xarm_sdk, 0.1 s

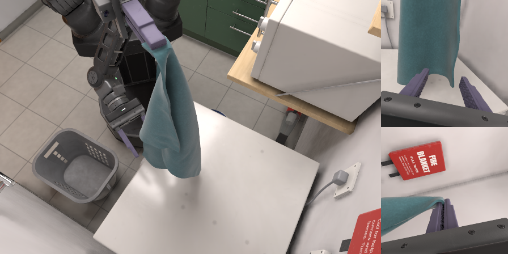R 739 36 1496, 96 26 9, -8 -2 100, 3. L 680 -28 1008, 90 33 -28, 34 -94 -4, 66. Camera 1028 4 1810, -42 13 -90, 27 96 1
right.set_servo_cartesian([738.7, 35.8, 1496.3, 85.0, -0.1, 105.0])
right.set_gripper_position(23)
left.set_servo_cartesian([680.1, -28.4, 1008.0, -172.5, -73.9, 12.4])
left.set_gripper_position(513)

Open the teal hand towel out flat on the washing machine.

right.set_servo_cartesian([738.7, 35.5, 1496.6, 84.9, 0.0, 105.0])
right.set_gripper_position(0)
left.set_servo_cartesian([680.1, -28.7, 1008.1, -172.7, -73.9, 12.5])
